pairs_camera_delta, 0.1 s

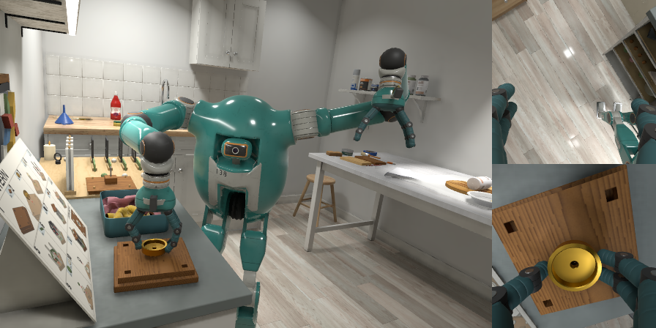R -219 190 793, -10 97 23, 99 6 14, 51, tips 0 -35 145, 12 33 146, -12 33 146. L 397 -71 957, -14 99 -7, -99 -13 11, 126, tips 0 75 145, 12 -74 147, -12 -74 147. Base. Camera 451, 10 -97 -23

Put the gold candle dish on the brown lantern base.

R: position x=+0 y=+4 z=+1 rotation rx=+0.2 ry=+0.1 rz=+0.0 grip=-15 thumb thumb_x=+0 thumb_y=+14 thumb_z=-3 index index_x=+0 index_y=-11 index_z=-2 middle middle_x=+0 middle_y=-11 middle_z=-2 | base forward=+0 left=+0 turn_left=+0.0
